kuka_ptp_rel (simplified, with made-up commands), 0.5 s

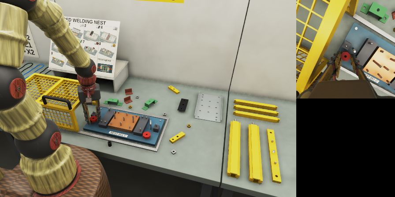R joints 0 -12 38 123 8 29 -35, 376 19 872, 2 6 -100, 48 -88 -4, 32. Torso joints 156. Camera -364 -461 1603, 77 22 -60, 25 -97 -2

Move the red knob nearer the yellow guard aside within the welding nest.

PTP_REL {A1 -0.86, A2 -3.79, A3 -1.82, A4 4.59, A5 -2.61, A6 -0.68, A7 33.58}
GRIP(24.0)
